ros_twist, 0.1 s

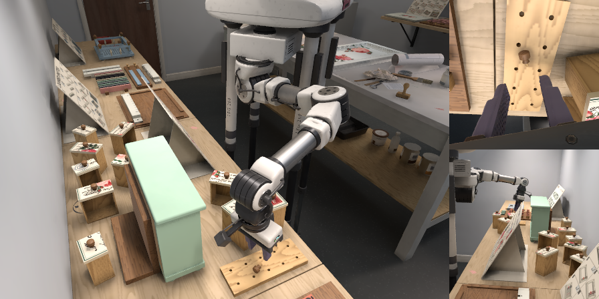R 738 248 107, -20 6 -98, -28 -96 0, 36. Base. Camera 1205 406 718, -73 -40 -55, -48 88 0

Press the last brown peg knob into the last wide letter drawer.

twist: {linear: {x: -0.001, y: 0.000, z: -0.113}, angular: {x: 0.00, y: 0.00, z: 0.00}}
gripper: {position: 0.036}
cmd_vel: {linear: {x: 0.000, y: 0.000}, angular: {z: 0.00}}
